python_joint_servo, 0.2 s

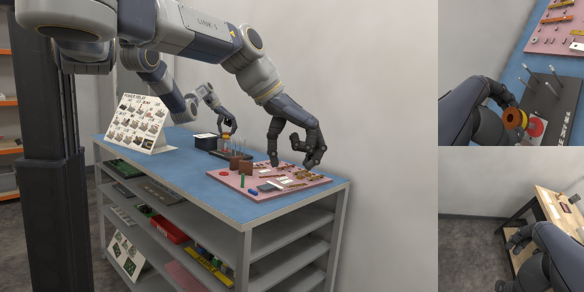R joints 65 98 -94 113 64 -60 58, 492 -240 254, 1 0 -100, 100 0 1, 49, tips 15 14 125, 24 79 126, 6 78 125, -10 40 66, -21 40 60. L joints 58 51 22 52 19 -89 -73, 385 663 114, 0 -1 -100, -100 0 0, 27, tips 16 -26 124, 24 -66 125, 6 -69 125, -10 -43 56, -22 -42 51. Torso joints 698. Base. Camera 344 -817 428, 1 97 -25, 100 0 4
right.servo_j([1.133, 1.702, -1.644, 1.970, 1.119, -1.048, 1.005])
right.gripper.move(0.049)
right.move_thumb(0.015, 0.014, 0.125)
right.move_index(0.024, 0.079, 0.126)
right.move_middle(0.006, 0.078, 0.125)
right.move_ring(-0.010, 0.040, 0.066)
right.move_little(-0.021, 0.040, 0.060)
left.servo_j([1.017, 0.883, 0.383, 0.900, 0.327, -1.561, -1.266])
left.gripper.move(0.027)
left.move_thumb(0.016, -0.026, 0.124)
left.move_index(0.024, -0.066, 0.125)
left.move_middle(0.006, -0.069, 0.125)
left.move_ring(-0.010, -0.043, 0.056)
left.move_little(-0.022, -0.042, 0.051)
torso.move(0.698)
base.move(0.000, 0.000, 0.000)

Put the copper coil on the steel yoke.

right.servo_j([1.134, 1.702, -1.644, 1.971, 1.119, -1.047, 1.005])
right.move_thumb(0.015, 0.014, 0.124)
right.move_little(-0.022, 0.040, 0.059)
left.servo_j([1.001, 0.840, 0.383, 0.962, 0.329, -1.540, -1.271])
left.gripper.move(0.012)
left.move_thumb(0.017, -0.043, 0.119)
left.move_index(0.023, -0.059, 0.123)
left.move_middle(0.006, -0.059, 0.121)
left.move_ring(-0.011, -0.042, 0.057)
left.move_little(-0.021, -0.041, 0.051)
base.move(0.000, 0.000, -0.001)
